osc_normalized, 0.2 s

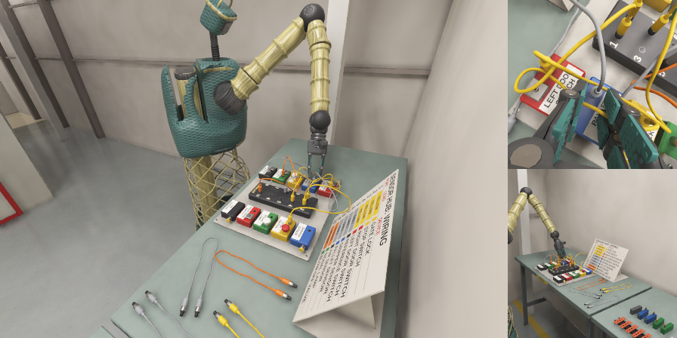R 327 -672 940, -24 -40 -89, -85 52 0, 25. Base. Camera -137 -1433 1510, 21 82 -52, 96 -28 -5

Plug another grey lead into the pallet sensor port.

[0.000, 0.004, 0.226, 0.004, -0.015, -0.001, 0.56, 0.000, 0.000, 0.000]
